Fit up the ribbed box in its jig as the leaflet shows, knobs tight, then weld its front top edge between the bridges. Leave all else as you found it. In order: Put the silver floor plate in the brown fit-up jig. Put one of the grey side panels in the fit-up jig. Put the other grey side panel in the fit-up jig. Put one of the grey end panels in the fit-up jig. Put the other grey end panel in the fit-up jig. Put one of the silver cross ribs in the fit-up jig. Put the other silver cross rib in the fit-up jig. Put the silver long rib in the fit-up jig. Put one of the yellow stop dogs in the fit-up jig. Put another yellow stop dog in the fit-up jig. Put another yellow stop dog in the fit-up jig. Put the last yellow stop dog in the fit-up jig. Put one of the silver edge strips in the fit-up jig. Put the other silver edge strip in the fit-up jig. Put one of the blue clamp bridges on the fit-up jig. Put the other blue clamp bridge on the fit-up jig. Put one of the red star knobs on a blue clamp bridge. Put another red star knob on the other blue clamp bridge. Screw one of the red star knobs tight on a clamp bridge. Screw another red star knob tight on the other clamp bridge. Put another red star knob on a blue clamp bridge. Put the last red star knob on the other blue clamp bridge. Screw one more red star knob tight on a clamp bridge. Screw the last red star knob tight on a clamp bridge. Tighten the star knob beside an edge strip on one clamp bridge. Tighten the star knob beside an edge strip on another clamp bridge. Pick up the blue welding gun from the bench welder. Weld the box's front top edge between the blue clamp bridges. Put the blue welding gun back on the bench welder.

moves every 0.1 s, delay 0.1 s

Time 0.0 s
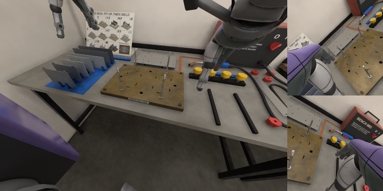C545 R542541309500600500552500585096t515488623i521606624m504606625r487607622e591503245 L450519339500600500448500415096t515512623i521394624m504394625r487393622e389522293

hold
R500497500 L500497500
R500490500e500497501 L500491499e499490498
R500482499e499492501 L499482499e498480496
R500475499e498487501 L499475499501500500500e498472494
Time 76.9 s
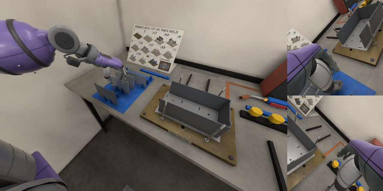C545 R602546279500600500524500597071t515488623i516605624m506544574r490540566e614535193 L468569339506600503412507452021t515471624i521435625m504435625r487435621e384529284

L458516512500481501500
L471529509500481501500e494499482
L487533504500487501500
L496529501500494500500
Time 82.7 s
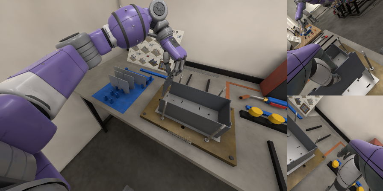C545 R602546279500600500525500597071t515488623i516605624m506544574r490540566e614535193 L528561340506600494431508572000t516459624i521446626m504449625r488453621e450533327

L499516500t501467482
L499521500
L499524500
L499524501
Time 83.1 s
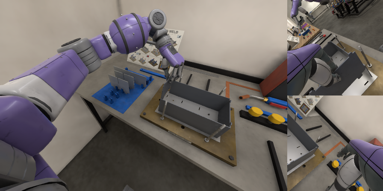C545 R602546279500600500524500597071t515488623i516605624m506544574r490540566e614535193 L528568340506600495432508573000t516459624i521446626m504449625r488453621e449536327

L499522501e498507499
L499518501e498505499
L499513500e497504499
L499507500
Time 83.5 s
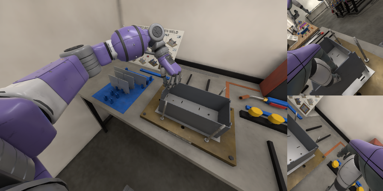C545 R602547280500600500524500597071t515488623i516605624m506544574r490540566e614535193 L528578340506600495432508573000t516459624i521446626m504449625r488453621e448540327

hold
hold
hold
hold
L500501499499500500500
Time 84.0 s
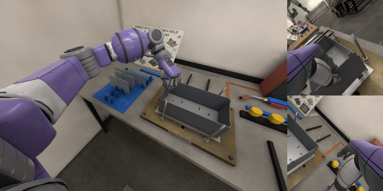C545 R602546279500600500524500597071t515488623i516605624m506544574r490540566e614535193 L527579340506600495432508573000t516459624i521446626m504449625r488453621e448541327

L500503499t500467482i498526486
hold
hold
hold
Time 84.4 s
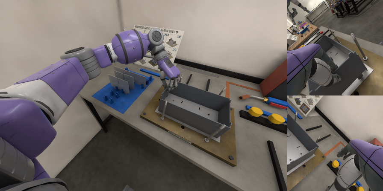C545 R602547279500600500524500597071t515488623i516605624m506544574r490540566e614535193 L527581340506600494432509573000t516459624i521446626m504449625r488453621e448542326

L501499499
L501499499500499500500
hold
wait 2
L499500501499500500500
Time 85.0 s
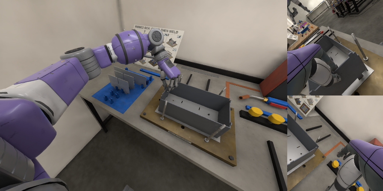C545 R602547279500600500524500597071t515488623i516605624m506544574r490540566e614535193 L528581340506600494431508572000t516459624i521446626m504449625r488453621e448542326

L499501501
L500502500
L500503500
L500504500
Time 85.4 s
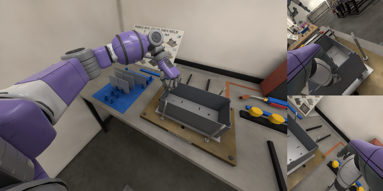C545 R602547279500600500524500597071t515488623i516605624m506544574r490540566e614535193 L527581340506600493431509572000t516459624i521446626m504449625r488453621e448542326

L500504500
L500505500
L499505500500500499500
L499504500499500498500t499467483m501507497r501505497
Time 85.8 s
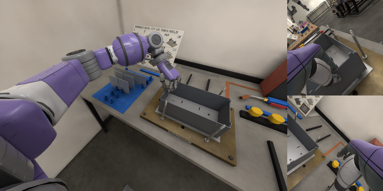C545 R602547279500600500524500597071t515488623i516605624m506544574r490540566e614535193 L527584340506600493431509572000t516459624i521446626m504449625r488453621e448543326

L499502501
hold
L499500500
hold
hold
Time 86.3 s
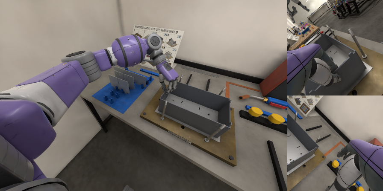C545 R602547279500600500524500597071t515488623i516605624m506544574r490540566e614535193 L527585340508599492431511572000t516459624i521446626m504449625r488453621e447544326

L500501500t499474488i498520491m500505498r500503498
Lt499491497i499507498m500502500r500501499
Lt500501500i500499500m500499500r500499500
Lt500501500m500499500r500499500
Lt500501499i500498499m500498499r500498500
Lt500502500i500498500m500497500r500497500
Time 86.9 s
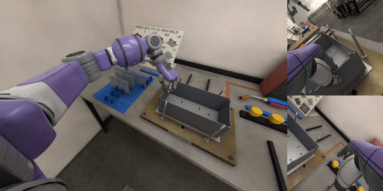C545 R602547279500600500524500597071t515488623i516605624m506544574r490540566e614535193 L527585340508599492431511572001t516462625i521444626m504448625r488452621e447544326

Lt499505500i500494500m500494500r500492500
Lt499511500i500489500m500489500r500487501
Lt499509500i500492500m500490500r500490500
Lt500505500i500497500r500490500
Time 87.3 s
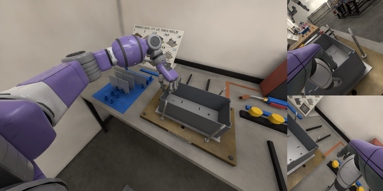C545 R602547279500600500524500597071t515488623i516605624m506544574r490540566e614535193 L527585340508599492431511572016t515469624i521436626m504440625r488442621e447544326

Lt500501500
hold
hold
L500499500
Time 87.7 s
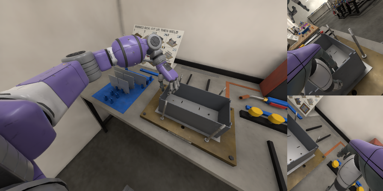C545 R602547279500600500524500597071t515488623i516605624m506544574r490540566e614535193 L527585340508599492431511572021t515471624i521435626m504435625r488435621e447544326

L500498500
L500493500
L500487500
L500479500
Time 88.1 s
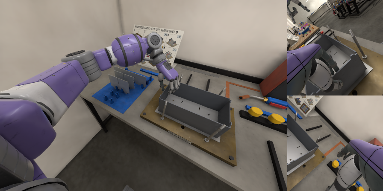C545 R602547279500600500524500597071t515488623i516605624m506544574r490540566e614535193 L527583340508599492431511572021t515471624i521435626m504435625r488435621e447544326

L500473500500498500500
L500465500500491500500e491484501
L498462501500484500500e483481500
L493466504500480500500e476482498
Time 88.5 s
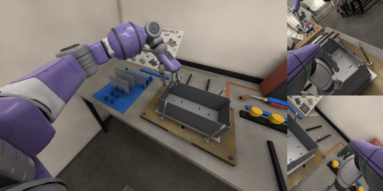C545 R602547279500600500524500597071t515488623i516605624m506544574r490540566e614535193 L527571340508599493426511566021t515471624i521435626m504435625r488435621e446539327

L486474508500480501500
L477485514500479501500
L471494518500480500500
L466500521500480500500
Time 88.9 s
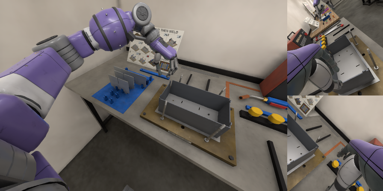C545 R602547279500600500524500597071t515488623i516605624m506544574r490540566e614535193 L520562345509600496409510541021t515471624i521435626m504435625r488435621e435533325

L464502522500480501500
L464502522500480501500
L465502522500480501500
L463502523500480501500e470495484
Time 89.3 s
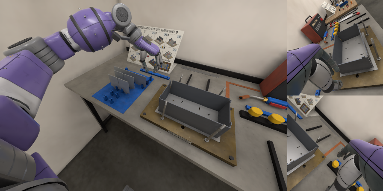C545 R602547279500600500524500597071t515488623i516605624m506544574r490540566e614535193 L506562354509600499401509514021t515471624i521435626m504435625r488435621e421534320

L463502522500480501500
L463502522500480501500
L465502522500480501500
L464502523500480501500
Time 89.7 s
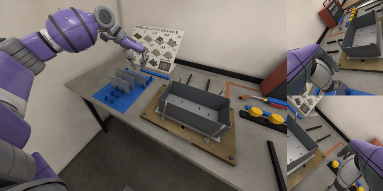C545 R602547280500600500524500597071t515488623i516605624m506544574r490540566e614535193 L490563363508600501401508485021t515471624i521435626m504435625r488435621e410532314

L465502522500480501500
L464503522500479501500
L467505520500480501500
L473512516500480501500
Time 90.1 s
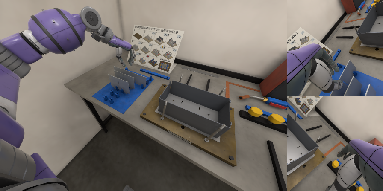C545 R602547279500600500524500597071t515488623i516605624m506544574r490540566e614535193 L476564372506600502410507457021t515471624i521435626m504435625r488435621e403532309

L481520512500480501500
L490530506500480501500
L497537502500482500500
L500536500500487500500
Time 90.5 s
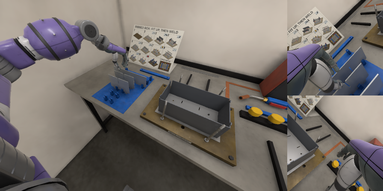C545 R602547279500600500524500597071t515488623i516605624m506544574r490540566e614535193 L469574377504600503426505433021t515471624i521435626m504435625r488435621e399533305

L500531500500493500500
L500523500
L500517499
L500508500
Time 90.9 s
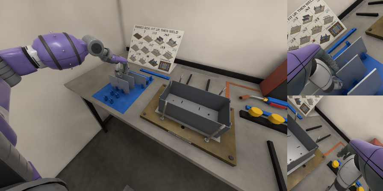C545 R602547279500600500524500597071t515488623i516605624m506544574r490540566e614535193 L469585377504600504432505426021t515471624i521435626m504435625r488435621e398535304

hold
L500500500
hold
Lt500497500i500504500m500503500r500502500
Lt500494500i500506500m500505500r500504500
Li500506500
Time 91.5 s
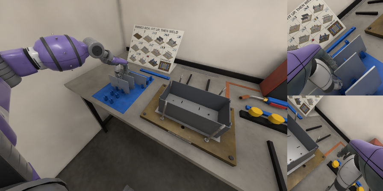C545 R602547280500600500524500597071t515488623i516605624m506544574r490540566e614535193 L469587377504600504432506427020t515471624i521436626m504436625r488435621e398535304

Lt500495500i500506500m500505500r500504500
Lt500496500i500506500m500505500r500504500
Lt500496500i500507500m500505500r500504500
Lt500496500i500506499m500505500r500504500
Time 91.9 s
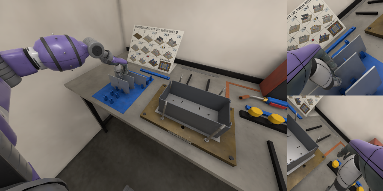C545 R602547280500600500524500597071t515488623i516605624m506544574r490540566e614535193 L469587377504600504432506427007t515464624i521444626m504442625r488440621e398535304

Lt500495500i500503499m500505500r500504500
Lt500498499i499504499m500500499r500506500
Lt501485494i499511496m500502498r500509500
Lt503473487i498520491m500505496
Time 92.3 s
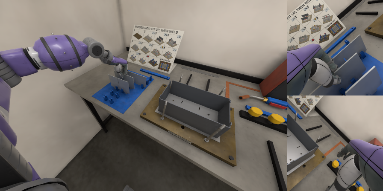C545 R602547280500600500524500597071t515488623i516605624m506544574r490540566e614535193 L468587377504600504432506427001t515462625i522446626m504447625r488445621e398535304

Lt504464481i498524488m500509496
Lt504466481i497525487
Lt504467482r501506497
L500499500i498525487m501507496
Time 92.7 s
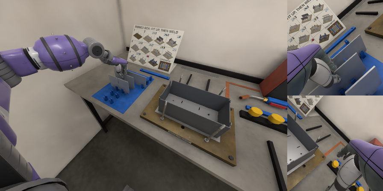C545 R602547279500600500524500597071t515488623i516605624m506544574r490540566e614535193 L469587377504600504432506427000t516459624i521447626m503449624r487451622e398535304

L500493500
L500487500
L500479500
L500472499500501500500
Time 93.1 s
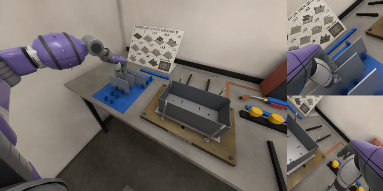C545 R602547279500600500524500597071t515488623i516605624m506544574r490540566e614535193 L469584377504600504432505427000t516460624i521447626m504449623r487453621e398535304

L501459500500506500500
L504452498500513500500e505490507
L515455491500517500500
L528465483500519500500
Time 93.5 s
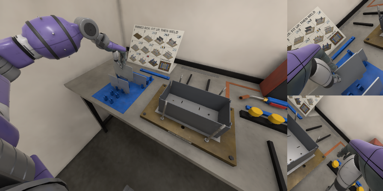C545 R602547279500600500524500597071t515488623i516605624m506544574r490540566e614535193 L470567376505600504424506435000t516460624i521447626m504449623r487453621e399532305

L540477476500519500500
L547484472500519500500
L549488470500518500500t502467482
L548489471500517500500
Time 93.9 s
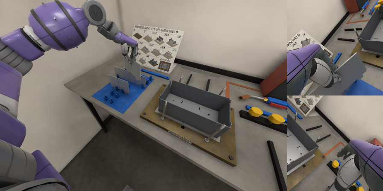C545 R602546279500600500525500597071t515488623i516605624m506544574r490540566e614535193 L486558366505600502409506458000t516460624i521447626m504449623r487453621e405530310

L548489471499518500500e527497518
L549489471499518500500e528495517
L548490471500518500500e532495517
L548490470500518500500e536496517
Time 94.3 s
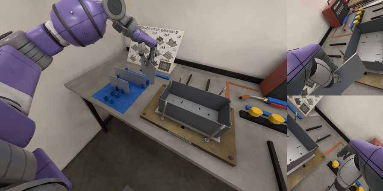C545 R602547279500600500524500597071t515488623i516605624m506544574r490540566e614535193 L506554354505600501402505482000t516460624i521447626m504449623r487453621e416530318

L549489470500518500500e539496516
L550489470500518500500e543495515
L550488470500518499500e546495513
L548489470500518499500e547494510
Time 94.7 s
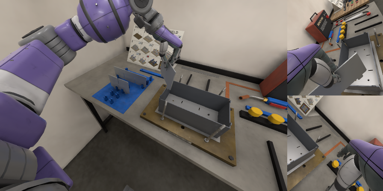C545 R602547279500600500525500597071t515488623i516605624m506544574r490540566e614535192 L527550341505600500400505508000t516460624i521447626m504449623r487453621e432528324

L548488470500518499500e549493507
L549489470500518500500e553493504
L548490471500517500500e554493500
L549489470500518499500e556492496
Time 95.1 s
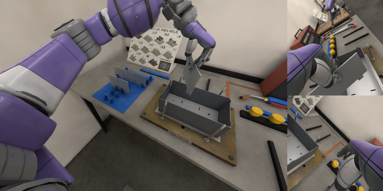C545 R602546279500600500525500597071t515488623i516605624m506544574r490540566e614534193 L546546329505600498406505533000t516460624i521447626m504449623r487453621e452525327

L545496472500518499500e554495493
Re500500498 L539507476500519500500t501467482i497525487e549502490
L524525486500518500500e533514492
L510539494500517499500e517521496
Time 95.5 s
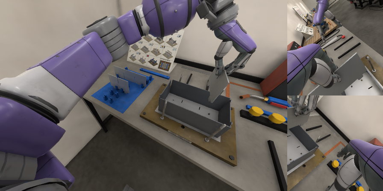C545 R602546279500600500524500597071t515488623i516605624m506544574r490540566e614535193 L564546318504600497418505557000t516460624i521447626m504449623r487453621e474524324

L501539499500511499500e505520500
L500523499
L500508499
L500503500
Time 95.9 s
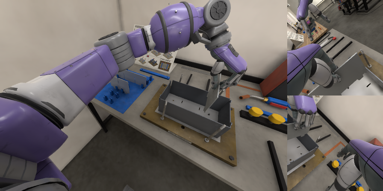C545 R602546279500600500524500597071t515488623i516605624m506544574r490540566e614535193 L565560317505600496426506567000t516460624i522447626m504449623r487452621e479531323

hold
hold
L499501499499500501500
L499503498498500501500
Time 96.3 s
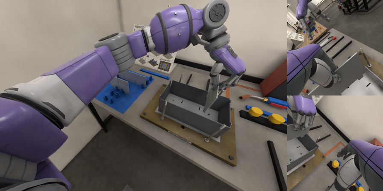C545 R602546279500600500524500597071t515488623i516605624m506544574r490540566e614535193 L565560317505600496426506567000t516460624i522447626m504449623r487452621e478532323

L500506498498500500500t500468482
L500508499
L500513500
L500517500
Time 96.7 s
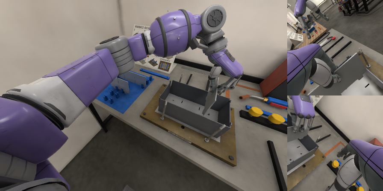C545 R602546279500600500524500597071t515488623i516605624m506544574r490540566e614535193 L565563317504600494426507567000t516460624i522447626m504449623r487452621e478533323

L500521500
L499523500
L499523500
L500522500
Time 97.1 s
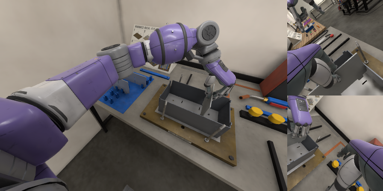C545 R602546279500600500524500597071t515488623i516605624m506544574r490540566e614535193 L565573317504600494426507567000t516460623i522447626m504449623r487452621e477538323

L500517500
L500513500
L500506500
hold
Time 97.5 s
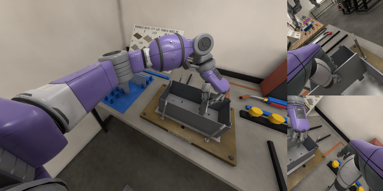C545 R602546279500600500524500597071t515488623i516605624m506544574r490540566e614535193 L565580317504600494426507567000t516460623i522447626m504449623r487452621e477543323

hold
L500500499499500500500
L500502499499499499500
Lt500468483m501507496r502506497
hold
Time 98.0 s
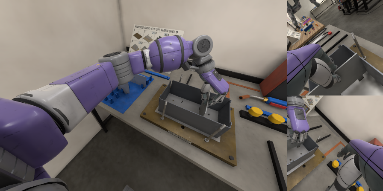C545 R602546279500600500524500597071t515488623i516605624m506544574r490540566e614535193 L565580317505600493426508567000t516460623i522447626m504449623r487452621e477544323

L500499500
Li497525487r501505497
hold
hold
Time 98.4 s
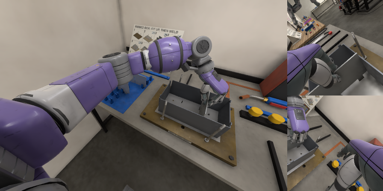C545 R602546279500600500524500597071t515488623i516605624m506544574r490540566e614535193 L565581317505600493426508566000t516460624i522447626m504449623r488452621e476544323

L500500500
L500501500500501501500
L500502500
L500503500e500498500
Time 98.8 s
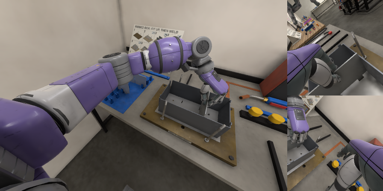C545 R602546279500600500524500597071t515488623i516605624m506544574r490540566e614535193 L565581317505600493426508567000t516460624i521447626m504449623r488452621e477544323

L500504500e498499500
L500504500e499500500
L500505500
L500505500
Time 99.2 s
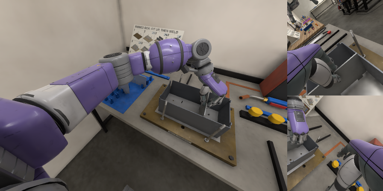C545 R602546279500600500524500597071t515488623i516605624m506544574r490540566e614535193 L565583317504600493426508567000t516460624i521447626m504449623r488452621e477544323

L500504500
L500503500
hold
Lt499469484r500504498
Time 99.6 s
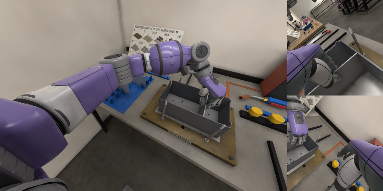C545 R602546279500600500524500597071t515488623i516605624m506544574r490540566e614535193 L565585317504600493426508567000t516460624i521447626m504450623r488452621e477545323

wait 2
L500501500t499483493i499513494m501504498r501502499
Lt501500500i501500500m500501500r501500500
Lt500501500i500499500m500499500r500499500
Lt500501500i499498500m499498500r500498500
Lt499501500i499498500m500497500r500497500
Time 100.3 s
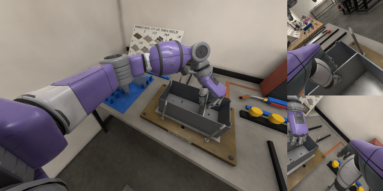C545 R602546279500600500524500597071t515488623i516605624m506544574r490540566e614535193 L566585317504600493426508567000t516462624i522446626m504449624r488452621e477545323

L499500500t499502500i500497500m500497500r500497500
Lt499509500i500489499m500491501r500489500
Lt499509500m500490501r500491500
Lt500506500i500493499m500491501r500491500
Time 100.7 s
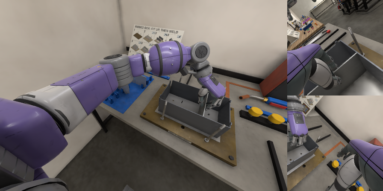C545 R602546279500600500524500597071t515488623i516605624m506544574r490540566e614535193 L565585317504600493426508567007t515465624i521442626m504444624r488447621e477545323

Lt500502500m500495501r500492501
hold
hold
hold
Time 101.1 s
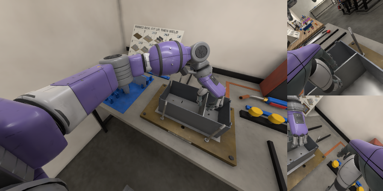C545 R602546279500600500524500597071t515488623i516605624m506544574r490540566e614535193 L565585317504600493426508567021t515471624i521435625m504435625r488436622e477545323

hold
L500496500
L500491500
L500484500
